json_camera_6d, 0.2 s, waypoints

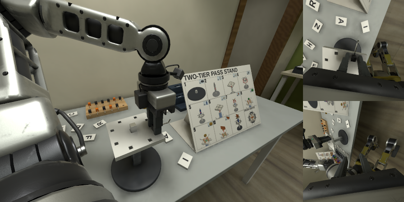R 268 124 75, -59 43 69, 59 81 0, 36. L 8 70 337, 2 87 49, 44 43 -79, 26. Base. Head 48 29. Camera 1157, 0 -87 -49
{"right": {"position": [0.268, 0.124, 0.075], "rotation": [0.554, -0.407, 0.726, 0.590, 0.807, 0.002], "gripper": 0.036}, "left": {"position": [0.008, 0.070, 0.337], "rotation": [0.900, -0.228, 0.371, 0.435, 0.435, -0.788], "gripper": 0.026}, "base": [0.000, 0.000, 0.000], "head": [0.839, 0.507]}

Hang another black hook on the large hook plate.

{"right": {"position": [0.268, 0.124, 0.075], "rotation": [0.555, -0.408, 0.725, 0.589, 0.808, 0.003], "gripper": 0.036}, "left": {"position": [0.008, 0.059, 0.331], "rotation": [0.896, -0.235, 0.376, 0.443, 0.440, -0.781], "gripper": 0.026}, "base": [0.000, 0.000, 0.000], "head": [0.839, 0.507]}
